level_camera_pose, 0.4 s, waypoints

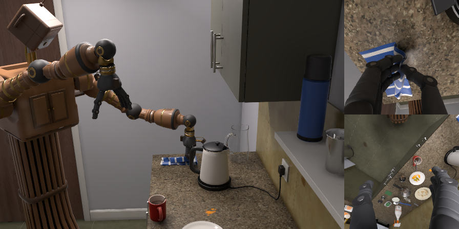R -248 430 1234, 0 100 0, 70 0 72, 126, tips 0 -75 145, 23 74 147, 0 74 147, -23 74 147. L 74 932 1784, -2 100 3, -33 2 -94, 0, tips 0 7 142, 23 -8 145, 0 -11 146, -23 -7 145. Camera 986, -1 35 94, 100 3 0
R438608559500600500570500572126t500500500i500500500m500500500r500500500 L519733696498600503467502406000t500500500i500500500m500500500r500500500

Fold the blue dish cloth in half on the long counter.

R438608558 L522732703499600501494501400000t500497499i500501500m500503499r500501500
